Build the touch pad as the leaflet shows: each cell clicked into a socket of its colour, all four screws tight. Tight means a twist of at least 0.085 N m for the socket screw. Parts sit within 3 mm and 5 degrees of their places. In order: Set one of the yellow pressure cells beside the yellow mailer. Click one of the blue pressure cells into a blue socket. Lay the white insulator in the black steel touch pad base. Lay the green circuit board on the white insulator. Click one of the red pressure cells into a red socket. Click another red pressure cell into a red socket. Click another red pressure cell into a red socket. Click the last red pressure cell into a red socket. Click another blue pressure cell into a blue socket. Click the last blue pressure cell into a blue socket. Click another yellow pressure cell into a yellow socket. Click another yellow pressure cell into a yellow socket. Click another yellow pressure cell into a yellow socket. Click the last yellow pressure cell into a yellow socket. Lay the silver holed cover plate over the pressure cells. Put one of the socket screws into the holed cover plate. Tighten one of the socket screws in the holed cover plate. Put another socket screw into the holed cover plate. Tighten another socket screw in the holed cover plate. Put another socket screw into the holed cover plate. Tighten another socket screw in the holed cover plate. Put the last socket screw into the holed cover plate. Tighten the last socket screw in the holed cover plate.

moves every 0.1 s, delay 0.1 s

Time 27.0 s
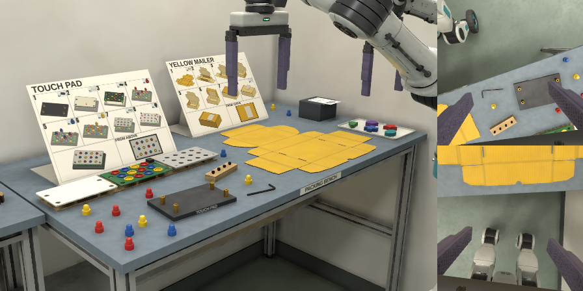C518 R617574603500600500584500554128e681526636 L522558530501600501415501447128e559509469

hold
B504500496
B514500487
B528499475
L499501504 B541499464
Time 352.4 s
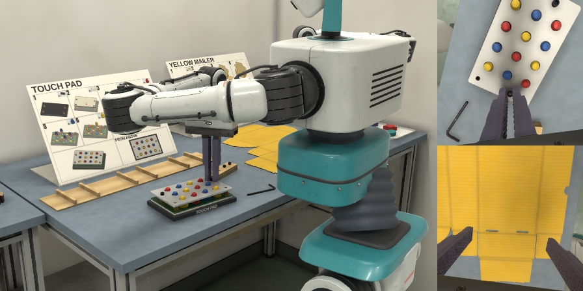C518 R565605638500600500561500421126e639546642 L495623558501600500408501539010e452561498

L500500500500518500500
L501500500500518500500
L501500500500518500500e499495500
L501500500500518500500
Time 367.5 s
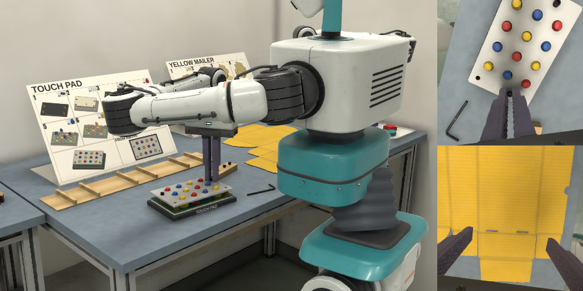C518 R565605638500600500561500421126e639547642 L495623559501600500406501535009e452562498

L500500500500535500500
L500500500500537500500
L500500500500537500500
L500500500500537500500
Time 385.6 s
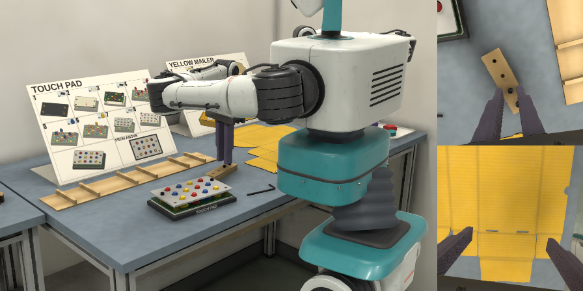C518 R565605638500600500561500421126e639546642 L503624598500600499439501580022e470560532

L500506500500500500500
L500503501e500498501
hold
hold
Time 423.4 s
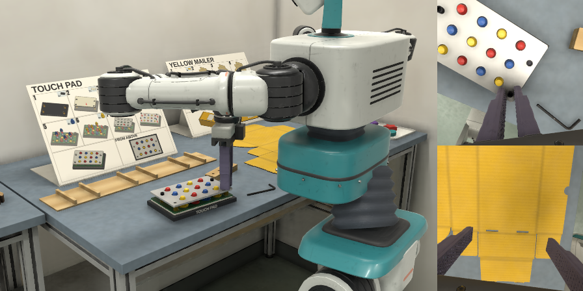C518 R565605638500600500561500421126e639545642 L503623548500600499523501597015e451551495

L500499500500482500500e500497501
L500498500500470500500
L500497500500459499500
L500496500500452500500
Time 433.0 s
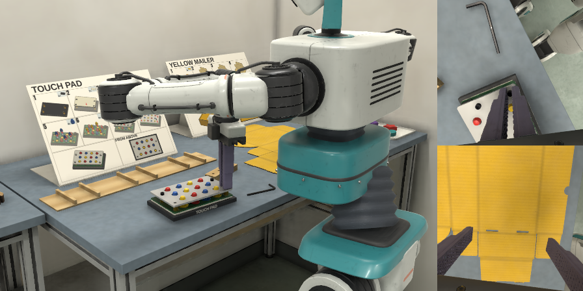C518 R565604638500600500561500421126e639545642 L505623548499600501528501404008e451555495

L501500500500545500500
L501500500500549500500e499494500
L501501500500550500500
L501501500500550500500
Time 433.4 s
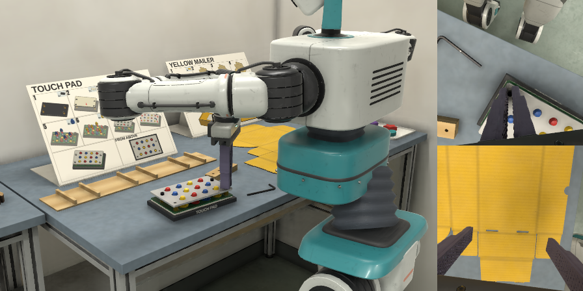C518 R565605638500600500561500421126e639545642 L505623547500600501467501406008e451553495

L500501500500550499500
L501501500499550499500
L501501500500550500500e500495501
L501501500500550500500
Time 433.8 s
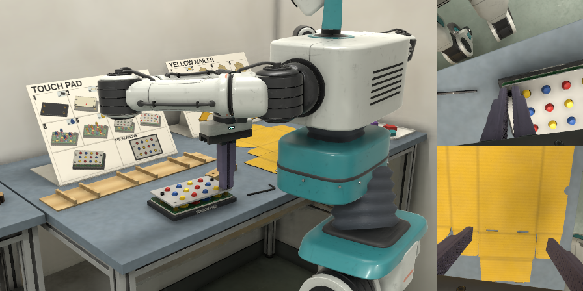C518 R565604638500600500561500421126e639545642 L505623547501600501407501463008e451551495

L501500500500550500500
L501500500500550500500
L501500500500550500500
L501500500500550500500
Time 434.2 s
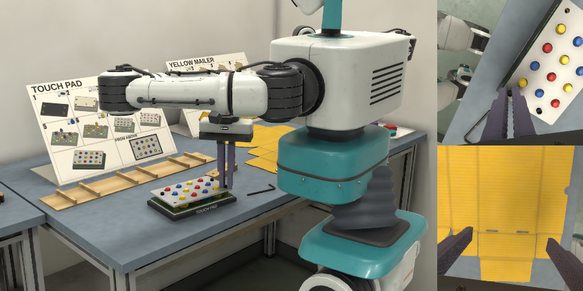C518 R565605638500600500561500421126e639545642 L504623547501600500407501537008e451551495

L500500500500550500500
L500500499500550500500e500495500
L500500500500485500500
hold
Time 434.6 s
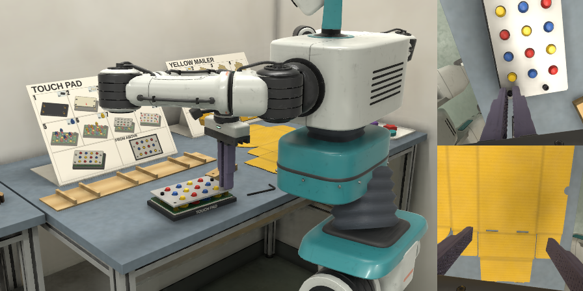C518 R565605638500600500561500421126e639545642 L504623547501600499440501580009e451550495

hold
hold
hold
L500500500500509500500
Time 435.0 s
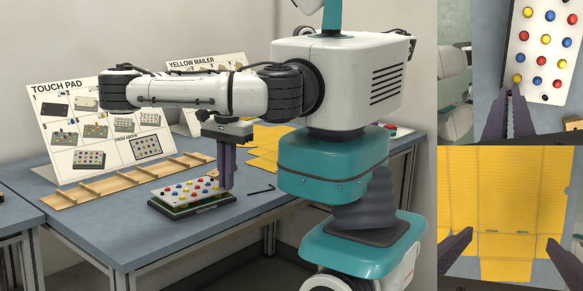C518 R565604638500600500561500421126e639546642 L504623547501600500419501559008e451550495

L500500499500518500500
L500500499500514500500
hold
L500500500
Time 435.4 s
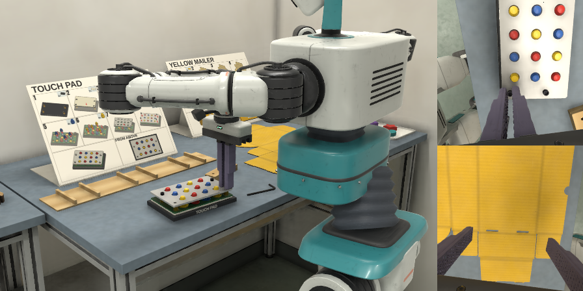C518 R565604638500600500561500421126e639545642 L504623547501600500430501572009e451550495

hold
L500500500500502500500
L500500500500510500500
L500500500500517500500
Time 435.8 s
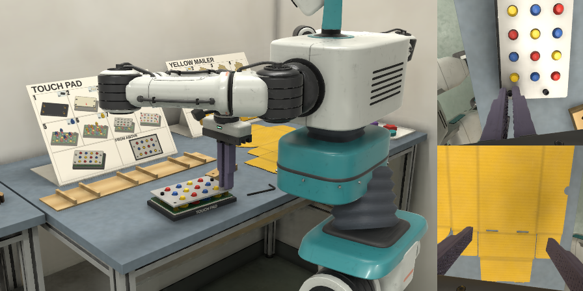C518 R565604638500600500561500421126e639545642 L504623547501600500432501574009e451550495

L500500500500513500500
hold
hold
L500500500500510500500
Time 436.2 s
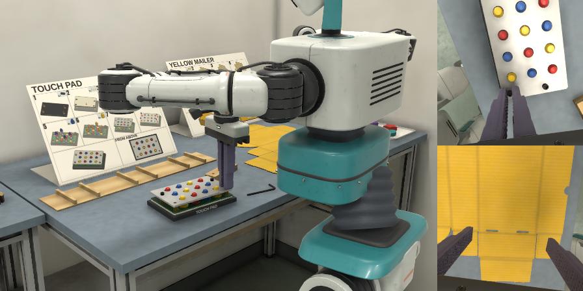C518 R565604638500600500561500421126e639545642 L504623547501600499444501583009e451550495

L500500500500518500500
L500500500500513500500
L500500500500505500500
hold
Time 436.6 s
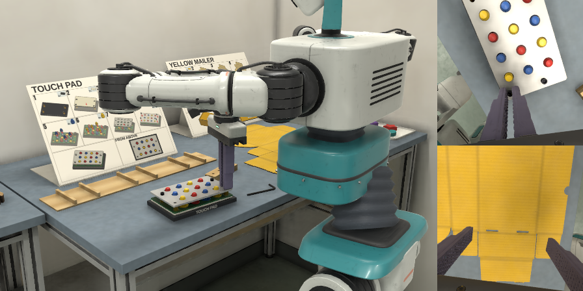C518 R565604638500600500561500421126e639545642 L503623547501600499459501591009e451550495

hold
L500500500500510500500
L500500500500518500500
L500500500500513500500
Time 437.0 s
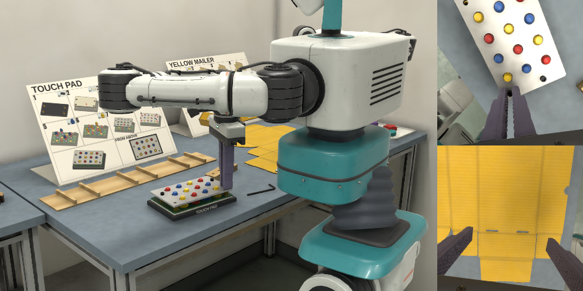C518 R565604638500600500561500421126e639546642 L503623547500600499472501596009e451550495

hold
hold
L500500500500510500500
L500500500500518500500
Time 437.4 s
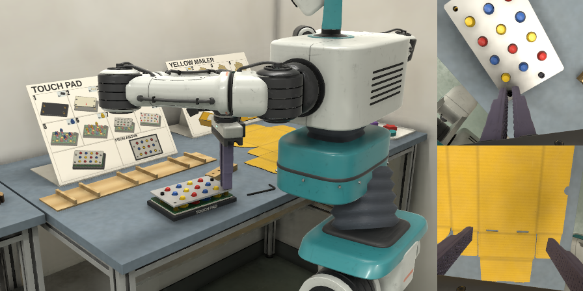C518 R565604638500600500561500421126e639546642 L503623547500600499478501597009e451550495

L500500500500513500500
hold
hold
L500500501500510500500
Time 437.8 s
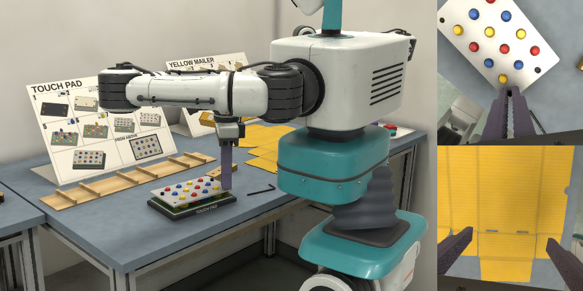C518 R565604638500600500561500421126e639546642 L503623548500600499493501600008e451550495

L500500501500518500500
L499500501500513500500
hold
hold
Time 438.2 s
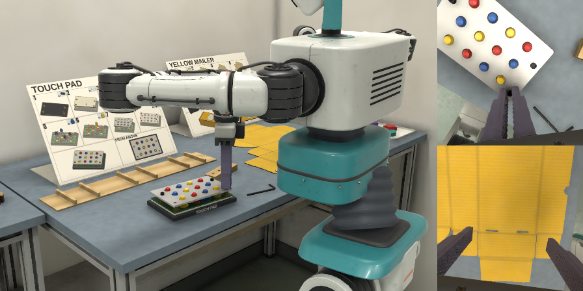C518 R565604638500600500561500421126e639545642 L504623548500600498510501599008e451550495

L499500501501500501515
L499500501501500501506
hold
L500500501500500500500
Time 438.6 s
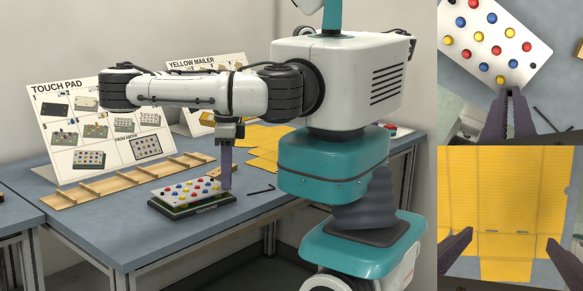C518 R565604638500600500561500421126e639546642 L503623548500600499510501599014e451549495

hold
L500500500
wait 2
L500498500
L500495500500500500505
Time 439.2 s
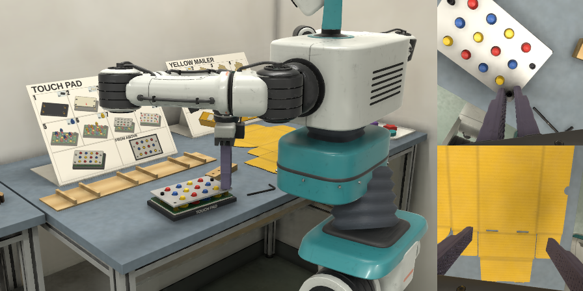C518 R565604638500600500561500421126e639546642 L503623548500600499510501599014e451550496

L500492501500499500500
L500489503500497500504e500490501
L501489508500493500500
L502490513500489500500
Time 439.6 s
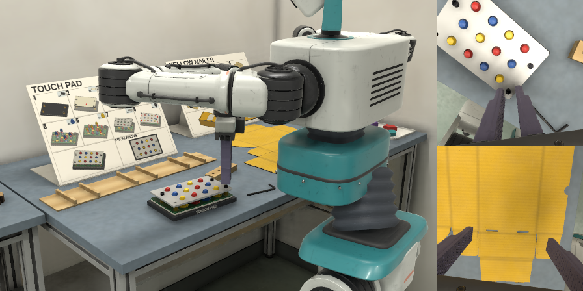C518 R565605638500600500561500421126e639546642 L503618550500600499505501600019e451546497

L502491517500487500500
L501493520500486500503
L501496524500488500500
L502498528500490500504
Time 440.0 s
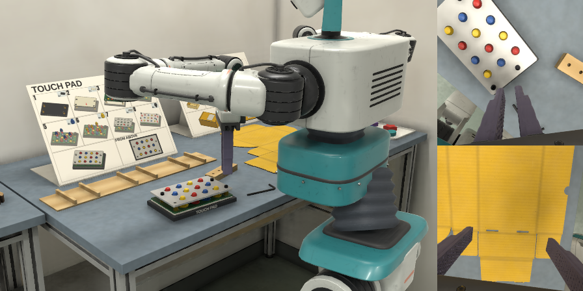C518 R565604638500600500561500421126e639546642 L504615558500600499485501599018e453545504

L502500530500492500500
L501500530501492500500
L501500530501492500500
L502500531501492500500
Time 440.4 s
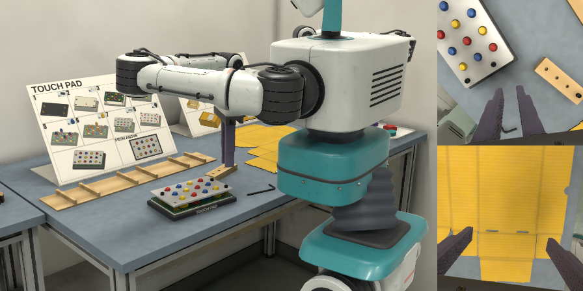C518 R565604638500600500561500421126e639546642 L505615571500600499473501596022e458545514

L503500531501491500500
L502500531501490500505
L501500531501489500500
L501500531501489500503e514497520
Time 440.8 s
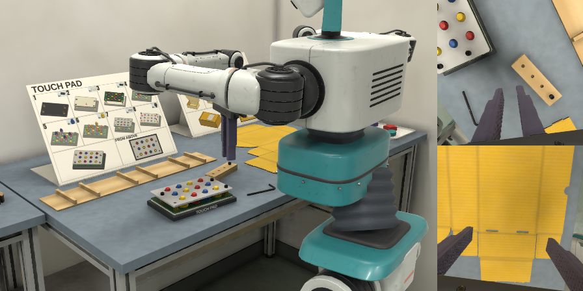C518 R565604638500600500561500421126e639546642 L506615585501600499459501591022e463546524

L501500530501490500500
L501500530501490501500
L501504527500491501500
L501507523500492500500
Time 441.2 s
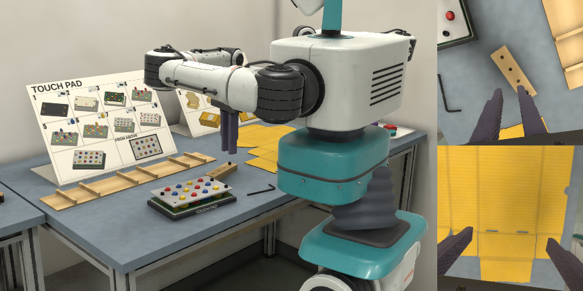C518 R565605638500600500561500421126e639546642 L506615596500600499447501585025e469545531

L501510518501494500500
L501510513501496500500
L500507508501498500500
L500504505501499500500
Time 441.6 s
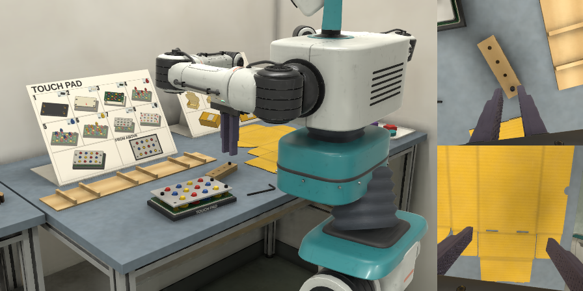C518 R565605638500600500561500421126e639546642 L507619603501600499440501580025e474548537

L500502502
hold
hold
L500501500
L500503500500500500497
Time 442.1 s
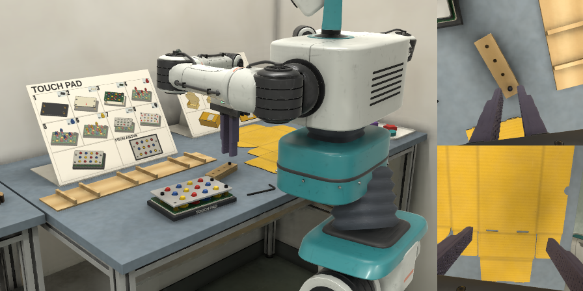C518 R565604638500600500561500421126e639546642 L507620604501600500440501580025e475549537

L500505500
L501507500500499500505
L501509500
L500510500
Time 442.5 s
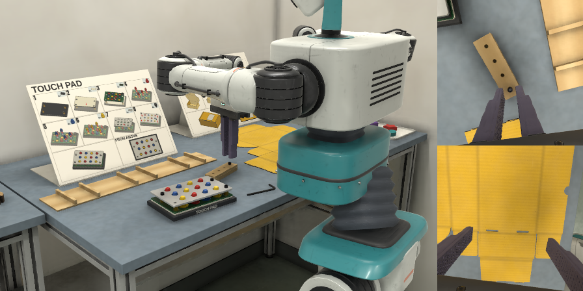C518 R565604638500600500561500421126e639546642 L507623604501600500439501579020e475550537

L500509500
L500508500
L500506500
L500504500500500500503
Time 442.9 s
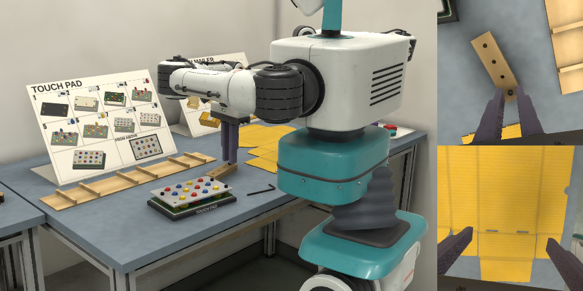C518 R565604638500600500561500421126e639546642 L507626604501600499439501579020e475552537

hold
hold
hold
L500500500500500500503
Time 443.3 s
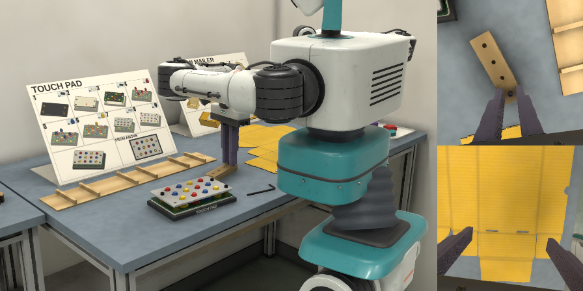C518 R565604638500600500561500421126e639546642 L507627604501600499439501579023e475553537

L500500500500500500495
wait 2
L500500500500500500505
L500500500500500500492
L500500501500500500493
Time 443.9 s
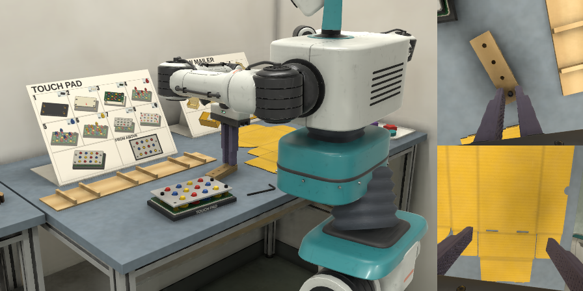C518 R565604638500600500561500421126e639546642 L507627604501600499439501579018e475553537

hold
L500500500
L500500499500500500496
hold
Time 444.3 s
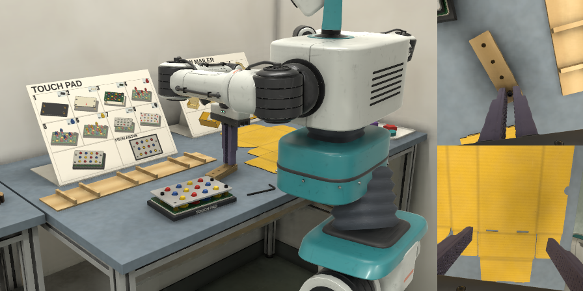C518 R565605638500600500561500421126e639546642 L507627604501600499439501579011e475553537

L500500500500500500497
hold
hold
hold
hold
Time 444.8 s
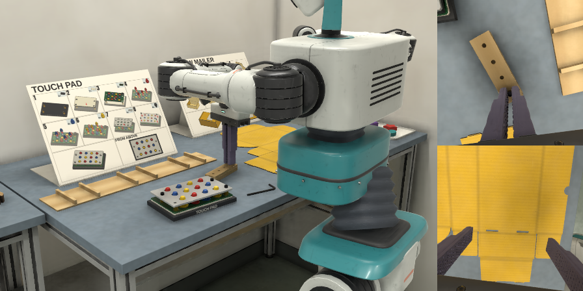C518 R565604638500600500561500421126e639546642 L507627604501600499439501579008e475553537

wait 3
L500498500500499501500
L500495500500497501500
L500491500500493500500
L500488500500490500500
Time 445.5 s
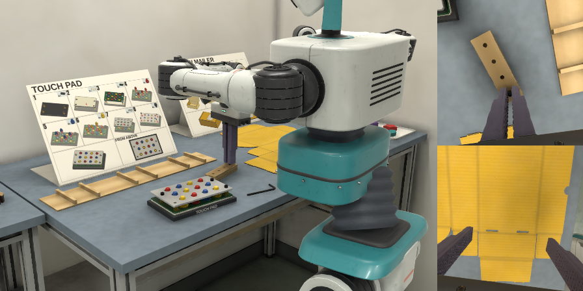C518 R565604638500600500561500421126e639546642 L507625604500600499436500577008e475551537

L499486498500487500500e498489499
L499486496500484500500
L498486496500482500500
L498487496499482499500
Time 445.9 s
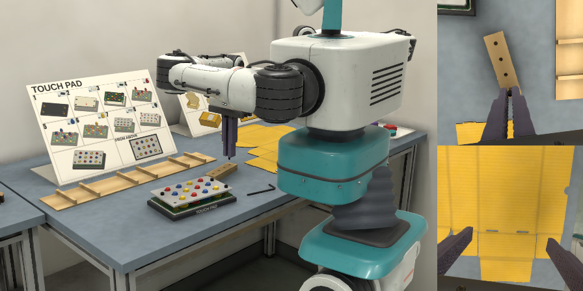C518 R565604638500600500561500421126e639546642 L507619603500600500421500561008e474547536

L497490495499483499500
L497493494500483500500
L497495493500482500500
L497496492500482500500
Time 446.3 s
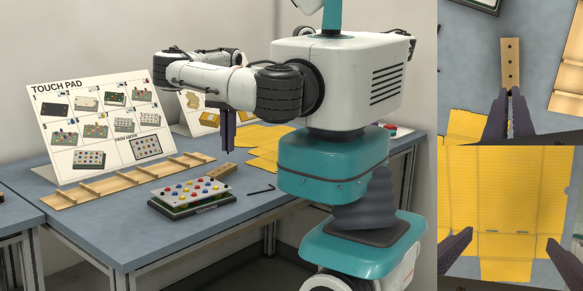C518 R565605638500600500561500421126e639546642 L506615601501600500407501538008e472546534

L497497491500483500500
L496497489500483500500e492494491
L493498483499483500500
L491500477499484500500
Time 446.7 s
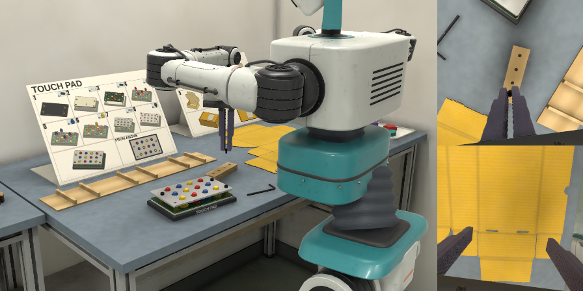C518 R565604638500600500561500421126e639545642 L505614597501600500401501515008e469545532

L490500474500485500500
L489500474500485500500
L488500474499484500500
L488500474499484500500
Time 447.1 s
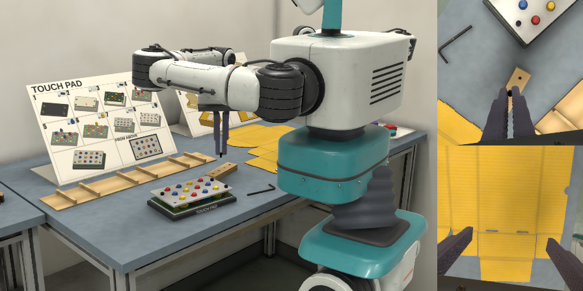C518 R565605638500600500561500421126e639545642 L500614585500600500401500488008e461544520

L489499474500484500500
L490499475500485500500e488496475
L489500475499485500500
L489501474499484500500
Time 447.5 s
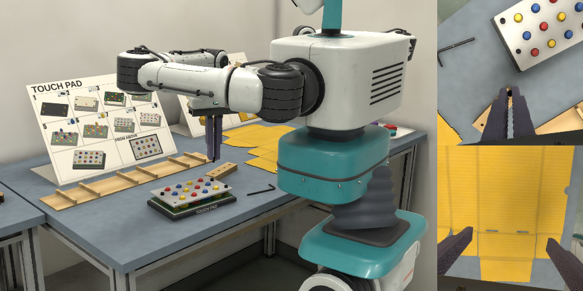C518 R565605638500600500561500421126e639546642 L496614575500600501406501467008e456543512

L489500474499484499500
L488500473499485499500
L488500473499485500500
L489500473500484500500
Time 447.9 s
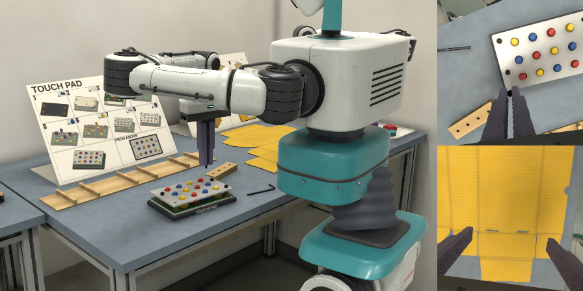C518 R565604638500600500561500421126e639546642 L491614563501600501416501445008e452543500

L489499473500484500500
L489499473499484500500e496496470
L489499474499485500500
L489500474499485500500
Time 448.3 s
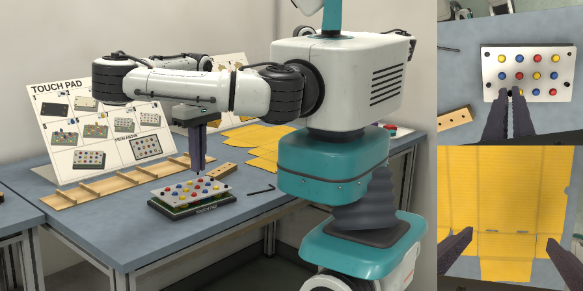C518 R565604638500600500561500421126e639546642 L486614551501600501432501427008e450543486

L489501474499484500500
L490500474500484500500
L489500473500484500500
L488500473499485500500
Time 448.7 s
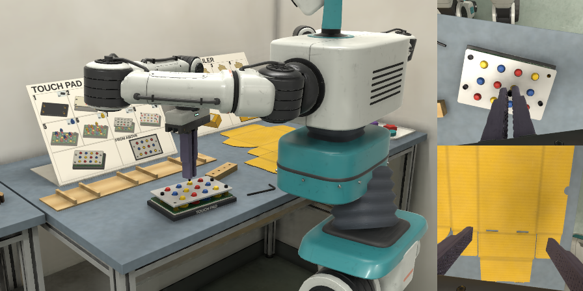C518 R565605638500600500561500421126e639545642 L481614539500600501454501411008e450544468

L489500474499485500500
L489500475499484500500
L491502481500483500500
L494504488500483500500
